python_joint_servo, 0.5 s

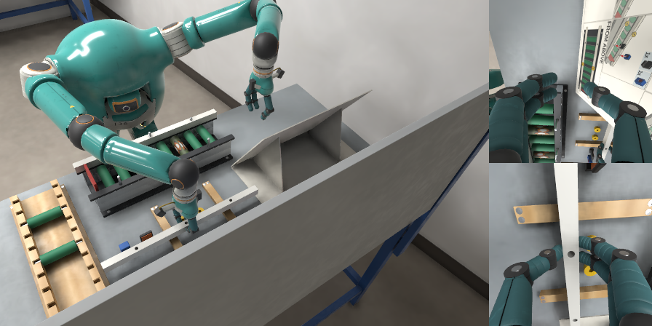R joints 121 24 -82 32 -80 95 34, 656 -57 51, -6 -2 -100, -100 1 6, 14, tips 0 -15 145, 12 15 146, -12 15 146. L joints 141 87 -97 100 -66 96 41, 486 307 183, -1 0 -100, 100 0 -1, 35, tips 0 27 145, 12 -25 147, -12 -26 147. Torso joints 386. Base. Camera 1207 -290 984, -52 40 -75, 56 82 5
right.servo_j([2.119, 0.427, -1.430, 0.560, -1.397, 1.654, 0.597])
right.gripper.move(0.014)
right.move_thumb(0.000, -0.015, 0.145)
right.move_index(0.012, 0.015, 0.146)
right.move_middle(-0.012, 0.015, 0.146)
left.servo_j([2.466, 1.518, -1.696, 1.746, -1.145, 1.674, 0.713])
left.gripper.move(0.035)
left.move_thumb(0.000, 0.027, 0.145)
left.move_index(0.012, -0.025, 0.147)
left.move_middle(-0.012, -0.026, 0.147)
torso.move(0.386)
base.move(0.000, 0.000, 0.000)

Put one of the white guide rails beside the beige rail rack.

right.servo_j([2.094, 0.428, -1.434, 0.575, -1.404, 1.627, 0.603])
right.gripper.move(0.017)
right.move_thumb(0.000, -0.018, 0.145)
right.move_index(0.012, 0.018, 0.146)
right.move_middle(-0.012, 0.018, 0.146)
left.servo_j([2.465, 1.517, -1.696, 1.745, -1.145, 1.674, 0.713])
left.move_middle(-0.012, -0.026, 0.146)
